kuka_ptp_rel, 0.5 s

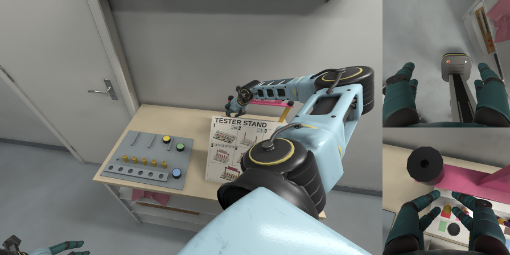R joints 53 107 -86 85 -88 34 -60, 343 -708 141, 36 -29 -89, -70 -71 -5, 20, tips 19 -18 131, 19 18 131, -19 19 131, -19 -19 131. L joints 49 47 -67 119 -118 96 -24, 383 149 119, 0 0 -100, 0 -100 0, 112, tips 19 66 131, 19 -66 131, -19 -66 131, -19 66 131. Torso joints 812. Base. Head -50 45. Camera 105 -65 666, 45 -55 -70, -77 -64 0

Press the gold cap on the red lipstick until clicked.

R: PTP_REL {A1 -0.20, A2 -0.25, A3 -0.33, A4 -0.11, A5 -0.10, A6 -0.52, A7 0.22}
R: GRIP(1.1)
R: SET_thumb({thumb_x 0.0, thumb_y 7.0, thumb_z 0.0})
R: SET_index({index_x 0.0, index_y -7.7, index_z 0.0})
R: SET_middle({middle_x 0.0, middle_y -6.6, middle_z 0.0})
R: SET_ring({ring_x 0.0, ring_y 6.6, ring_z 0.0})
